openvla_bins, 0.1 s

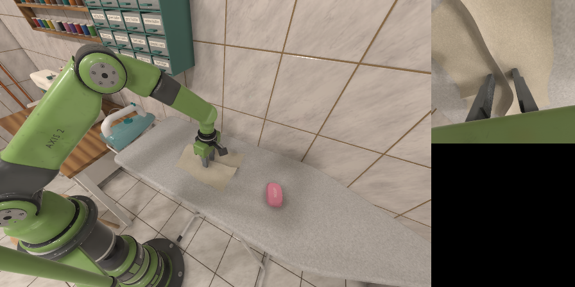R -28 79 652, 0 72 70, -54 59 -60, 34. Camera 1390, 0 -72 -70

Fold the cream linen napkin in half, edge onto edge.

127 129 129 128 128 128 66
